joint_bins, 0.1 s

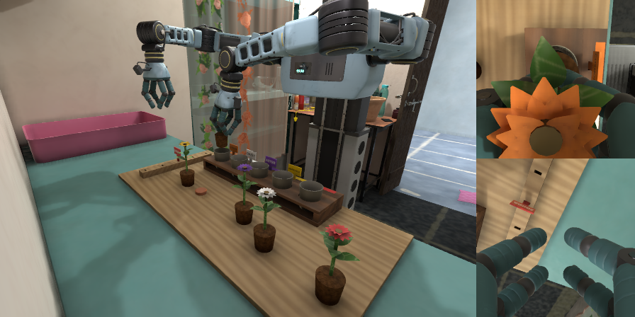R joints 112 66 -110 93 -81 89 -89, 490 -367 238, 0 0 -100, 42 -91 0, 13, tips 19 -15 131, 19 15 131, -19 14 131, -19 -14 131. L joints 94 -4 -101 87 -85 66 -89, 369 -161 165, 0 -22 -97, -100 0 0, 0, tips 19 7 131, 19 -10 132, -19 -6 130, -19 6 130. Torso joints 712. Base. Camera 869 454 368, -63 -69 -36, -74 67 0

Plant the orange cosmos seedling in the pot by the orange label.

128 128 128 128 128 128 128 31 128 128 128 128 128 128 128 128 128 128 128 128 126 128 126 127 126 126 128 0 128 128 128 128 128 128 128 128 128 128 128 128 128 128 128 128
